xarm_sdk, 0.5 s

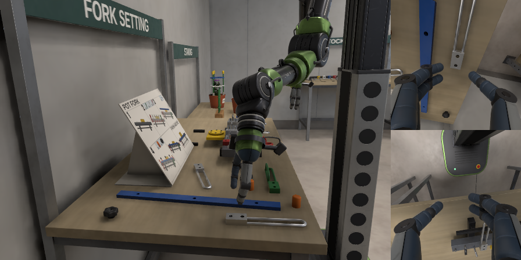R 119 -198 133, 10 10 -99, 0 100 10, 45, tips 0 -32 146, 12 30 147, -12 31 146. L 375 704 87, 16 -5 -98, -9 99 -7, 45, tips 0 32 146, 12 -30 147, -12 -31 146. Base. Camera 368 1350 396, 16 -96 -24, -99 -16 -4
right.set_servo_cartesian([119.3, -197.6, 132.7, 174.4, 5.8, 179.7])
right.set_gripper_position(306)
right.move_thumb(0.0, -32.0, 145.5)
right.move_index(11.5, 30.3, 146.7)
right.move_middle(-11.5, 30.9, 146.4)
left.set_servo_cartesian([375.2, 704.0, 86.8, -176.0, 9.1, -173.9])
left.set_gripper_position(303)
left.move_thumb(0.0, 31.7, 145.9)
left.move_index(11.5, -30.1, 146.5)
left.move_middle(-11.5, -30.7, 146.3)
base.move(0.0, 0.0, 0.0)

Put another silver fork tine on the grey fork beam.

right.set_servo_cartesian([119.2, -198.2, 132.6, 174.3, 5.8, 179.7])
right.set_gripper_position(309)
right.move_thumb(0.0, -31.9, 145.6)
right.move_index(11.5, 30.6, 146.8)
right.move_middle(-11.5, 30.4, 146.5)
left.set_servo_cartesian([372.1, 707.1, 61.8, -177.0, 9.1, -179.1])
left.move_thumb(0.0, 31.5, 145.8)
left.move_index(11.5, -29.8, 146.8)
left.move_middle(-11.5, -30.3, 146.9)
base.move(0.0, -0.1, 0.0)
